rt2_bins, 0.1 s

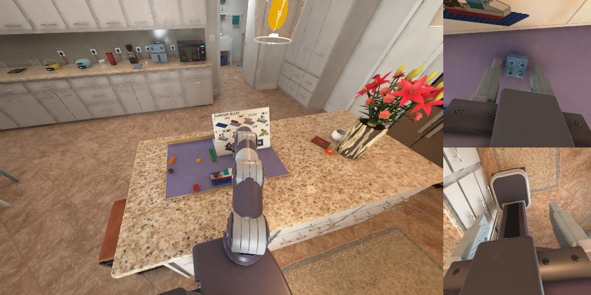R 330 -114 1220, 0 0 -100, 0 -100 0, 94. L 242 734 966, 4 16 -99, 97 -26 0, 46. Base. Head 76 45. Camera -39 82 1743, 17 69 -71, 97 -24 0

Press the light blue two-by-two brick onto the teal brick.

0 128 128 128 128 128 128 0 128 129 126 128 128 128 129 128 128 128 128 128
